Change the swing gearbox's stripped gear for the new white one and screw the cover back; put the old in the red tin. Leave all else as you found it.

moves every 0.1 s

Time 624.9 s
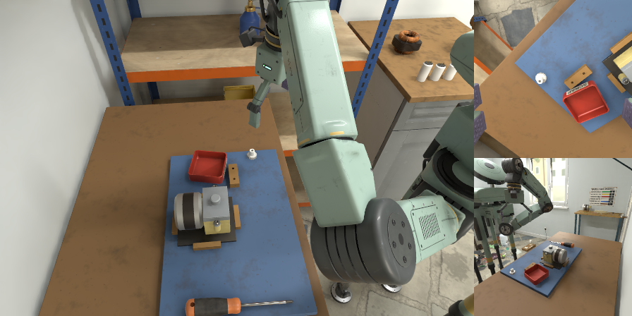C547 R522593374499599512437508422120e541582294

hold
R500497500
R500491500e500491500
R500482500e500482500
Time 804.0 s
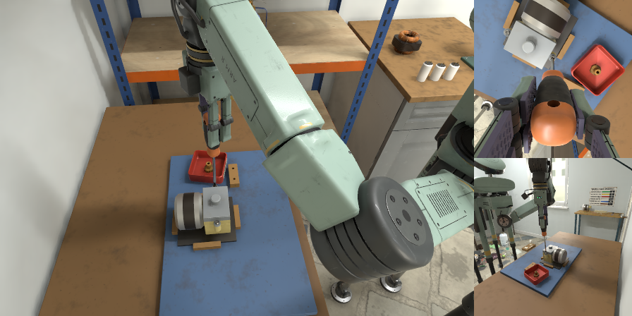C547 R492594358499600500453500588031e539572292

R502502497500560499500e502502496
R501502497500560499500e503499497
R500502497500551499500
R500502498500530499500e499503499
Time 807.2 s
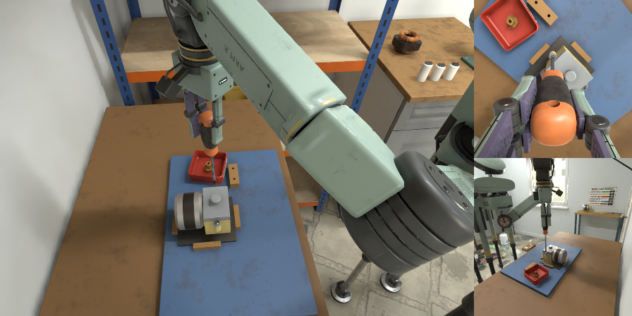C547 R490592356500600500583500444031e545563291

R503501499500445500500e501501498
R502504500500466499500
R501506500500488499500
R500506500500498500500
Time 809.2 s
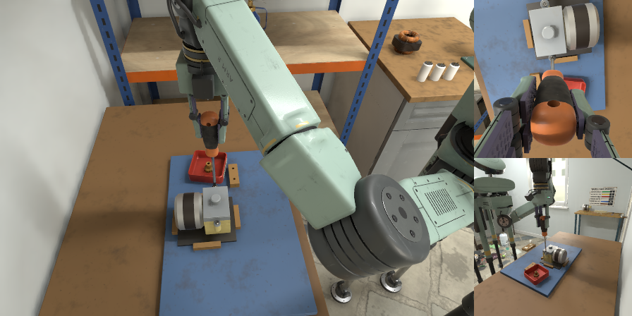C547 R491594359500600500401500516031e538572292

R503502500500559499500e503499497
R503502499500559499500e500503498
R502502498500559499500e501501497
R502502498500559499500e502500497
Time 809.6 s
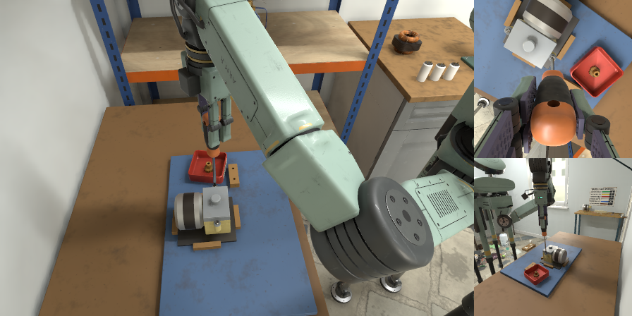C547 R492594358500600500449500586031e539572291

R502502497500560499500e502501497
R501502497500561500500e503499497
R500502497500555499500e501501497
R500502499500534499500
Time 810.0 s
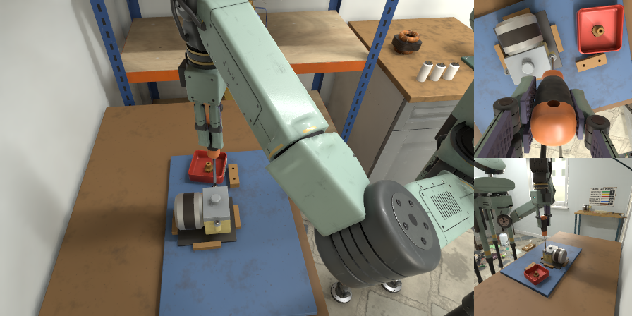C547 R492594357500600500528500596031e539572290

R500502500500513500500
hold
hold
hold
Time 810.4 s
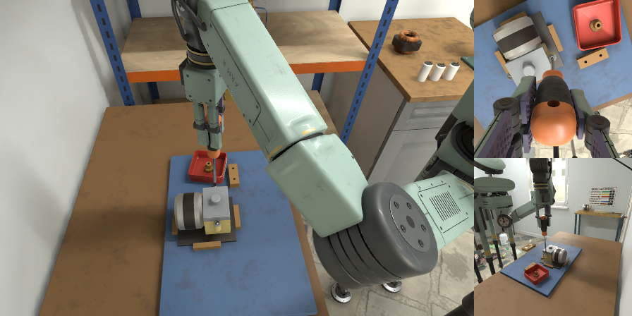C547 R492594357500600500533500594031e539572290

hold
R500501500500499499500
R500497501500494499500
R500493501500486500500
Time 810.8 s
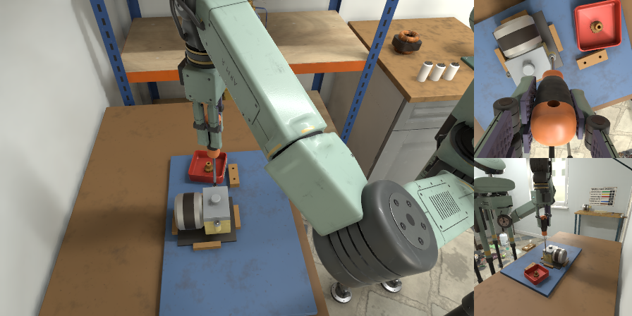C547 R492593357500600500527500596031e539572290

R500494502500468500500
R500497503500451500500
R499499503500444500500
R498499502500442500500
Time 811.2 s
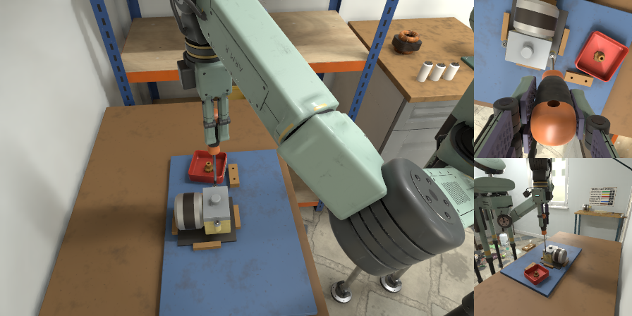C547 R492592358500600500457500590031e543565292

R497500502500443501500e506490502
R497500502500443501500e500499502
R497500501500443500500e500499502
R497500500500442500500e499501501
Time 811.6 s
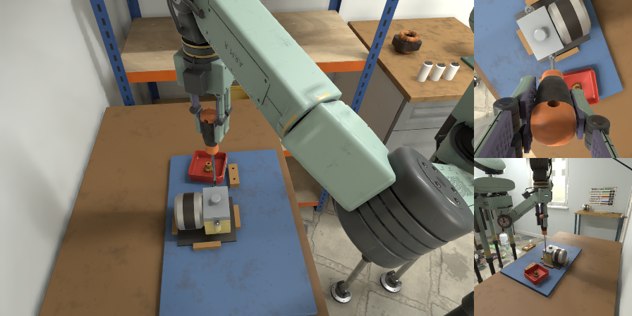C547 R491592359500600500404500526031e544563293

R497499500500442500500e500499501
R497500499500442500500e499500501
R497500498500443501500e499501500
R498500498500443501500e501500499
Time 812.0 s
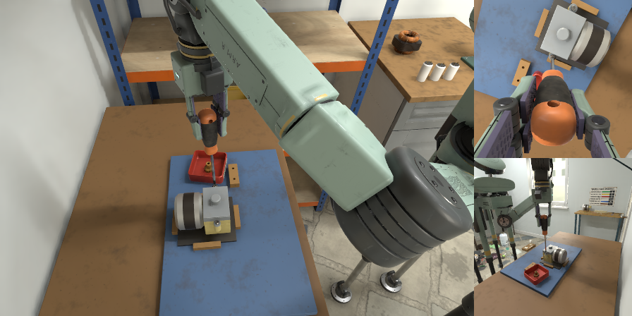C547 R489592358500600500417500444031e543563293

R499499497500442500500e500501499
R499499497500442500500e502498499
R499500497500442500500e501501498
R500500497500443500500e501500498
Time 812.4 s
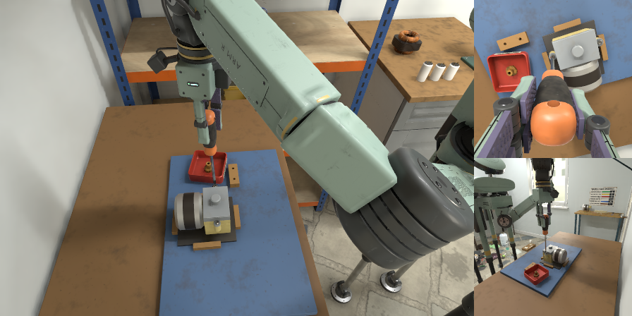C547 R489592357500600500490500400031e544563293

R501500497500442500500e502500498
R502500497500443500500e501501498
R502500497500442500500e503499498
R502500498500443500500e501500498
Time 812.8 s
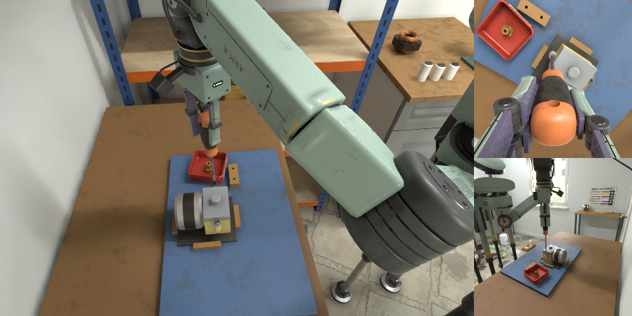C547 R490592356500600500569500428031e545563291

R503499499500443500500e503498498
R503500499500446500500e501501498
R502503499500465499500
R501506500
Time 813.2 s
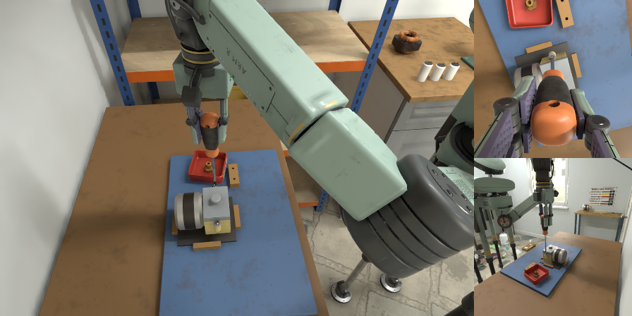C547 R491593355500600500598500482031e545563291

R500506500500498500500
R500504500500504500500
R499502501500525500500
R497502501500547500500
